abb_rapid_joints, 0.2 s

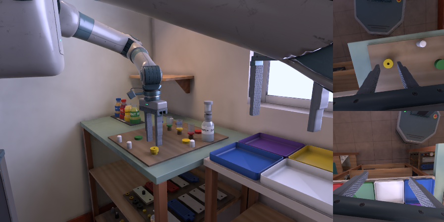R joints 54 51 -47 114 -105 111 -128, 541 -326 252, 0 0 -100, 0 100 0, 128. L joints 76 32 -114 123 61 -71 110, 423 128 66, 0 0 -100, -21 98 0, 54. Torso joints 837. Base. Camera 133 -619 374, 41 88 -23, 90 -43 -3
T_ROB_R: MoveAbsJ [53.9,50.8,-46.6,114.3,-105.4,110.8,-127.9], vmax, fine, tool0;
T_ROB_R: g_MoveTo 128.0;
T_ROB_L: MoveAbsJ [76.2,32.4,-114.3,123.1,61.2,-71.2,110.4], vmax, fine, tool0;
T_ROB_L: g_MoveTo 53.8;
Set_torso [837.5];
Set_base [0.0,0.0,0.0];

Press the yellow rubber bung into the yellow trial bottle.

T_ROB_L: MoveAbsJ [73.8,32.0,-115.0,121.2,58.8,-70.1,110.1], vmax, fine, tool0;
